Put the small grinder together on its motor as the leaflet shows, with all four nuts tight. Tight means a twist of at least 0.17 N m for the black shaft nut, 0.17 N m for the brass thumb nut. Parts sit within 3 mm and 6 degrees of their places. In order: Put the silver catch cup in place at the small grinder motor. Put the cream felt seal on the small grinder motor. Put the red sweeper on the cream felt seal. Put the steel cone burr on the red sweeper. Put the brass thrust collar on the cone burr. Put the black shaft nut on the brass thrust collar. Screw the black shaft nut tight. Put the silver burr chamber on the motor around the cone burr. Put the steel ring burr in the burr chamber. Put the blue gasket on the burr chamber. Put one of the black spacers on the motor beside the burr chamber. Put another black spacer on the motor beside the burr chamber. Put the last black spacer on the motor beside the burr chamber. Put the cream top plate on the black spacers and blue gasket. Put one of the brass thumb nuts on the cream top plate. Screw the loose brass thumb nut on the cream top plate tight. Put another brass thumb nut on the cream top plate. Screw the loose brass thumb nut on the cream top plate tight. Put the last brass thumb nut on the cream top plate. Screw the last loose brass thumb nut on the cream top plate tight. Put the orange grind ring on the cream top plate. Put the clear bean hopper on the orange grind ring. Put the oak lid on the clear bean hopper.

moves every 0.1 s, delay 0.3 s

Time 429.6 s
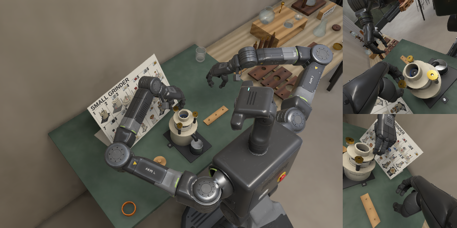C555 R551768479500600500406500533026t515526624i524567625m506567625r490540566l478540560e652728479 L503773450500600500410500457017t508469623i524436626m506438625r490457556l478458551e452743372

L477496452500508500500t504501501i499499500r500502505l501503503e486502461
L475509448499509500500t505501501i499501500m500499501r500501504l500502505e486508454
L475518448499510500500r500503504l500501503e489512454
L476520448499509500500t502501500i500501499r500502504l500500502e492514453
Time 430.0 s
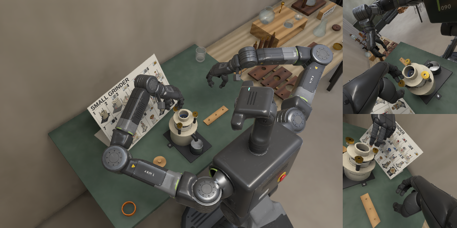C555 R551768479500600500406500533026t515526624i524567625m506567625r490540566l478540560e652728479 L499765442500600500408500461024t509472623i524432626m506434624r490457556l478459551e450741367

L476520448500509500500t501501500m500499500l501500502e494513450
L476520448500509500500e497511449
L475521449499509500500t501500500r500500502e500509450
L475521448499510500500l500500502
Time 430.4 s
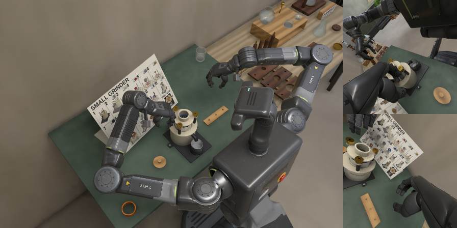C555 R551768479500600500406500534026t515526624i524567625m506567625r490540566l478540560e652727479 L490770422500600500404500472025t514473624i523433626m506433625r490460562l478461555e446745349

L476521448499510500500
L476520448499509500500r500499501l500500502
L476520449499509500500
L476520449500509500500
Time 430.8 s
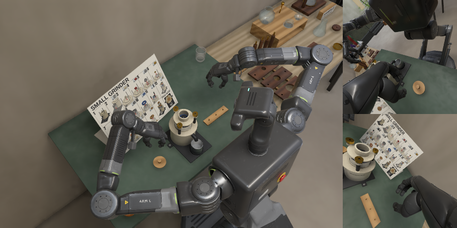C555 R551768479500600500406500533026t515526624i524567625m506567625r490540566l478540560e652728479 L480779403500600500401500485026t515474624i524432625m506432625r490461565l479461558e445749329

L476520449500510500500
L475520449499509500500
L476520450499509500500
L476520450499509501500
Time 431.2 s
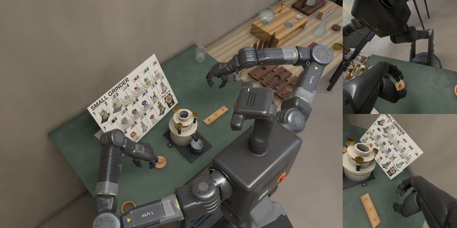C555 R551768479500600500406500533026t515526624i524567625m506567625r490540566l478539560e652728479 L471786385500600500400500495026t515474624i524432625m506432625r490460566l478461559e449750311

L477520450500509501500
L478520454500509500500
L484523466499506500500
L491525482499504500500
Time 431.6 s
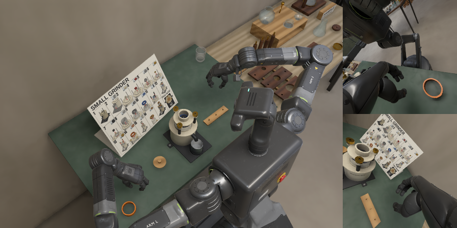C555 R551768479500600500406500533026t515526624i524567625m506567625r490540566l478540560e652728479 L461795363500600500400500509026t515474624i524432625m506432625r490460566l478461559e456747296

L496519493
L499509499
hold
L501500501
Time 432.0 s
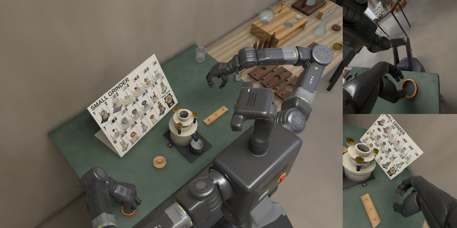C555 R551768479500600500406500533026t515526624i524567625m506567625r490540566l478540560e652728479 L454804349500600500402500518026t515474624i524432625m506432625r490460566l478461559e460744289

hold
hold
hold
hold
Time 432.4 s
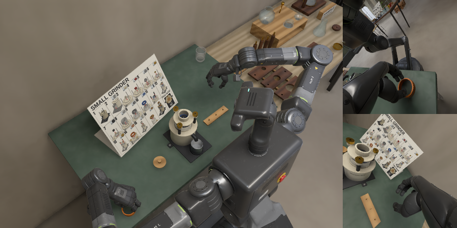C555 R551768479500600500406500533026t515526624i524567625m506567625r490540566l478540560e652728479 L454807348500600500402500519026t515474624i524432625m506432625r490460566l478461559e460745290

hold
L501499502
hold
L501499502
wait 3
L500501501t500506500i500495500m500495500
L500502501t500511500i500489500m500489500
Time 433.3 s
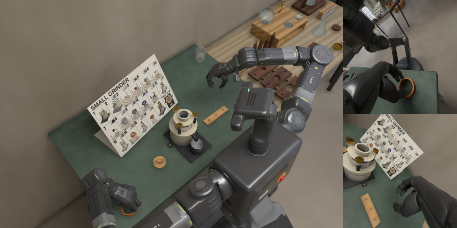C555 R551768479500600500406500533026t515526624i524567625m506567625r490540566l478540560e652728479 L454807349500600500402500519026t515474624i524432625m506432625r490460566l478461559e460745290

L500503501t500516500i500485500m500484500
L500503501t500518500i500483500m500483500
L500503501t500514500i500487500m500487500
L500502501
L500502501
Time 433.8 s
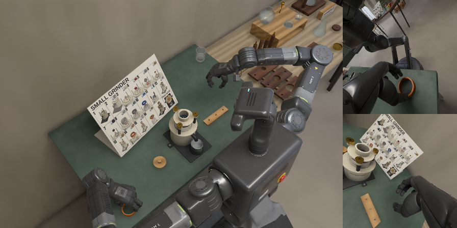C555 R551768479500600500406500533026t515526624i524567625m506567625r490540566l478540560e652728479 L454808349500600500402500519052t515486624i524420625m506419625r490460566l478461559e459745290

L500503501
L500507500
L500510500
L500511500
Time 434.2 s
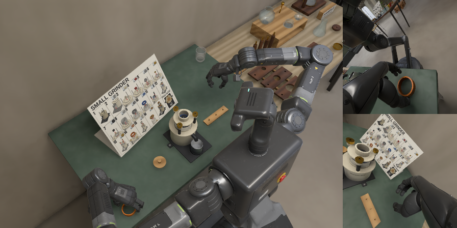C555 R551768479500600500406500533026t515526624i524567625m506567625r490540566l478539560e652728479 L453809350500600500402500519073t515497624i524410625m506409625r490460566l478461559e459746291

L501508501
L501505501
hold
L500500500
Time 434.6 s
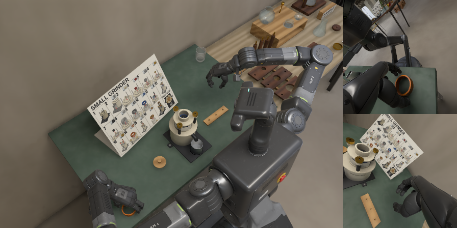C555 R551768479500600500406500533026t515526624i524567625m506567625r490540566l478540560e652728479 L453813350500600500402500519073t515498624i524409625m506409625r490460566l478461559e459747291

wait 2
Lt500495500i500506500m500505500
hold
Lt500495500i500506500m500505500
Lt500495500i500505500m500505500
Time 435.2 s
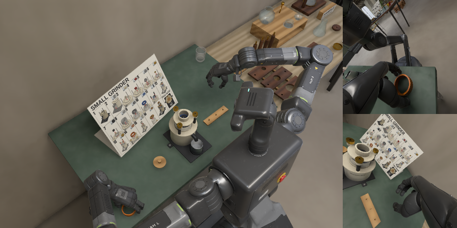C555 R551768479500600500406500533026t515526624i524567625m506567625r490540566l478539560e652728479 L453814350500600500402500519073t515498624i524409625m506409625r490460566l478461559e459747292

Li500505500m500505500
Lt500496500i500505500m500505500
Lt500496500i500505500m500505500
Lt500501500i500499500m500505500
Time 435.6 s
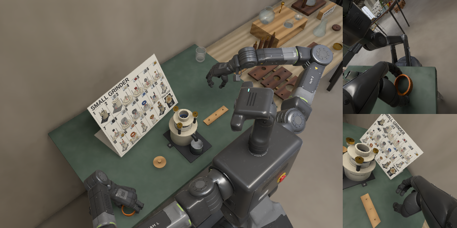C555 R551768479500600500406500533026t515526624i524567625m506567625r490540566l478540560e652728479 L453814350500600500402500519061t515492624i524417625m506415626r490460566l478461559e459747292

Li500499500m500505500
Lt500496500i500502500m500501499
Lt501489500i500505500m500502499r500500498l500500498
Lt501485499i499507500m500503499r500500497l501500497
Lm500505499
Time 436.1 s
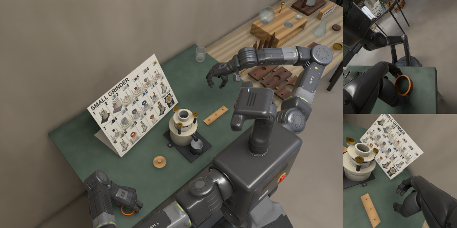C555 R551768479500600500406500533026t515526624i524567625m506567625r490540566l478540560e652728479 L453814350500600500402500519056t515491624i524419625m506421626r490460566l478461559e459747292

L501498501i499507499m500506499r500500497l501499497
L503490503r500500497
L506481509l500500498
L514475522500501500500t500488499r500500497l500500498
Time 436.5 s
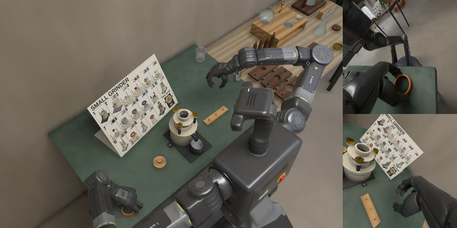C555 R551768479500600500406500533026t515526624i524567625m506567625r490540566l478540560e652728479 L453814350500600500402500519053t515488625i524420626m506421625r490460563l479461557e459747292

L522473534500503500500e489504517
L527472541500503500500r500499497l500499498e485505526
L528470544500503500500
L528471544500503500500
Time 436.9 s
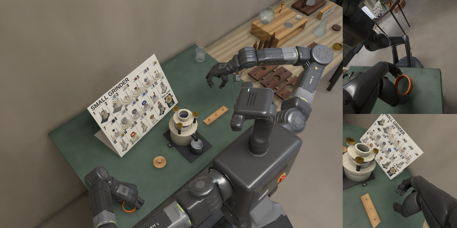C555 R551768479500600500406500533026t515526624i524567625m506567625r490540566l478540560e652728479 L456808353500600500402500519053t515489624i524420625m506421625r490460560l479460554e458747293

L529470544500503500500r499499498l500499499
L529471544500503500500
L529471543
L529471543501502500500r500498499
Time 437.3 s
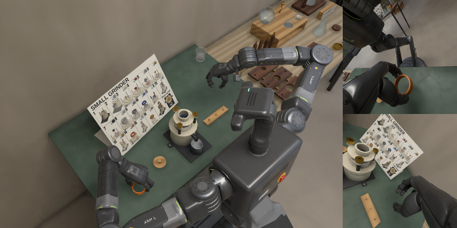C555 R551768479500600500406500534026t515526624i524567625m506567625r490540566l478540560e652728479 L466797370500600500403500523053t515489624i524421625m506421625r490459558l478459552e452749305

L528470543501503500500e491495553
L529470544500503499500e494492556
L528471543500503499500e498489556
L529471543500503500500
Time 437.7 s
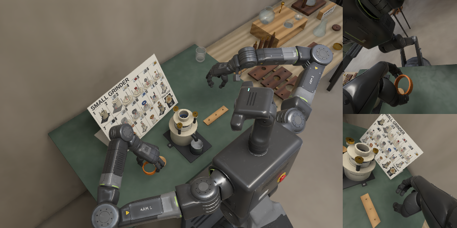C555 R551768479500600500406500533026t515526624i524567625m506567625r490540566l478540560e652728479 L476788384499600499403500526053t515489624i524421625m506421625r490458556l478458551e446751323

L529471543501503500500
L529471543501503500500
L529472543501503500500
L529475544501503500500e518483554
